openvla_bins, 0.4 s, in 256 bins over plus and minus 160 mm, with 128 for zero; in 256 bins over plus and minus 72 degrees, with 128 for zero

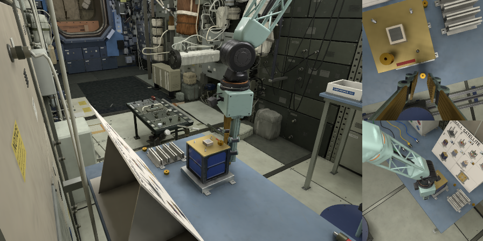R 171 114 841, 2 91 42, -13 -41 90, 30. Camera 1327, -1 -91 -42

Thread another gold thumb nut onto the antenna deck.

128 129 128 128 127 128 43
